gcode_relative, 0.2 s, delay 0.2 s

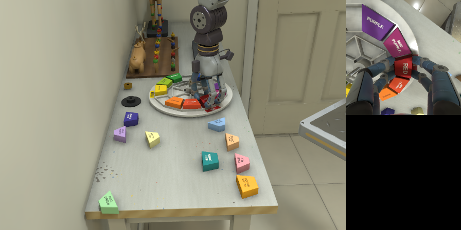R 710 112 36, 0 0 -100, -100 4 0, 33, tips 18 -25 146, 18 25 146, -18 24 146, -18 -25 146. Base. Camera 14 685 550, 71 -45 -54, -56 -83 -5

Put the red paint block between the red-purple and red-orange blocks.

G91 G1 X0.0 Y0.0 Z0.0 A0.0 B0.0 C0.0 S36.0
M100 (thumb) 0.0 -1.0 0.0
M100 (index) 0.0 1.1 0.0
M100 (middle) 0.0 1.1 0.0
M100 (ring) 0.0 -1.1 0.0
